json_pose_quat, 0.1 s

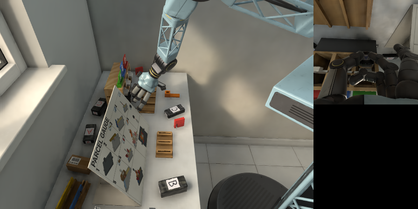R 761 333 111, 39 42 -82, -73 69 1, 10, tips 0 -17 176, 30 87 178, 0 17 178, -30 -25 119. Base. Camera 17 814 840, 57 -48 -67, -65 -76 0
{"arm": {"position": [0.761, 0.333, 0.111], "rotation": [0.277, -0.375, 0.876, 0.122], "gripper": 0.010, "thumb": [0.000, -0.017, 0.176], "index": [0.030, 0.087, 0.178], "middle": [0.000, 0.017, 0.178], "ring": [-0.030, -0.025, 0.119]}, "base": [0.000, 0.000, 0.000]}

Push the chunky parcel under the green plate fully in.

{"arm": {"position": [0.768, 0.336, 0.111], "index": [0.030, 0.086, 0.178], "middle": [0.000, 0.017, 0.179]}}
